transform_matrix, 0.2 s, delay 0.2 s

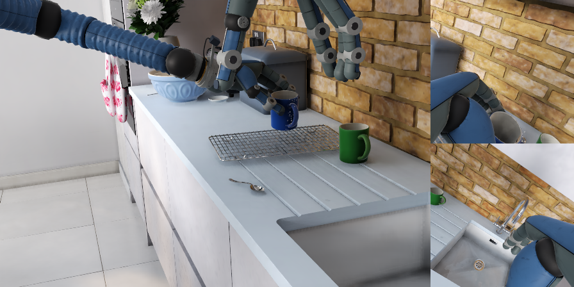R 685 -284 358, 0 0 -100, 100 0 0, 154, tips 26 -17 196, 37 167 198, 7 168 200, -22 168 194. L 955 344 155, 61 -51 -61, -69 -71 -11, 70, tips 25 -26 198, 37 -121 200, 7 -123 200, -22 -117 193. Camera 360 -1053 496, 26 92 -29, 96 -28 -6
right matrix: 0.000 1.000 -0.001 0.685 1.000 0.000 -0.001 -0.284 -0.001 -0.001 -1.000 0.358; gripper: 0.154; thumb: 0.026 -0.017 0.196; index: 0.037 0.167 0.198; middle: 0.007 0.168 0.200; ring: -0.022 0.168 0.194
left matrix: 0.375 -0.695 0.614 0.955 -0.489 -0.711 -0.506 0.344 0.788 -0.111 -0.606 0.155; gripper: 0.070; thumb: 0.025 -0.026 0.198; index: 0.037 -0.121 0.200; middle: 0.007 -0.123 0.200; ring: -0.022 -0.117 0.193

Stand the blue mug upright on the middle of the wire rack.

left matrix: 0.403 -0.647 0.648 0.965 -0.347 -0.763 -0.545 0.425 0.847 -0.005 -0.532 0.122; gripper: 0.055; thumb: 0.028 -0.050 0.194; index: 0.036 -0.106 0.198; middle: 0.007 -0.117 0.198; ring: -0.022 -0.116 0.193
